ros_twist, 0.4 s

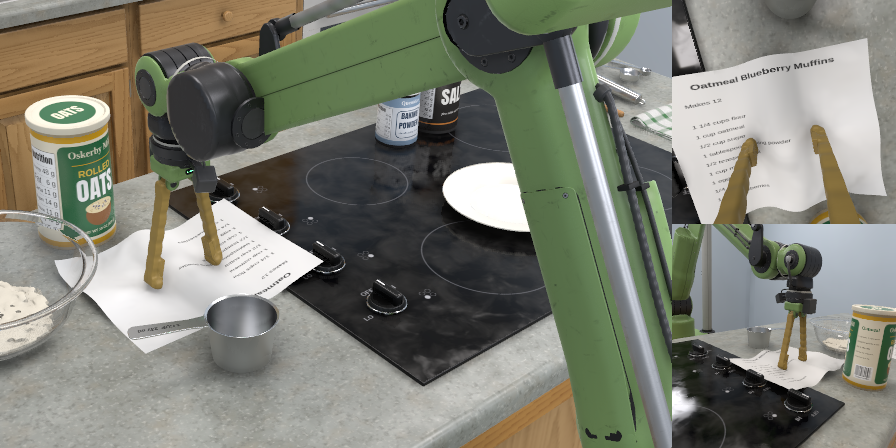R 797 -19 16, 0 0 -100, -1 100 0, 75. Camera -144 594 732, 63 -59 -50, -66 -75 5

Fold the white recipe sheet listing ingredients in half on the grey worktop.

twist: {linear: {x: 0.000, y: 0.001, z: 0.002}, angular: {x: 0.00, y: 0.00, z: 0.00}}
gripper: {position: 0.056}
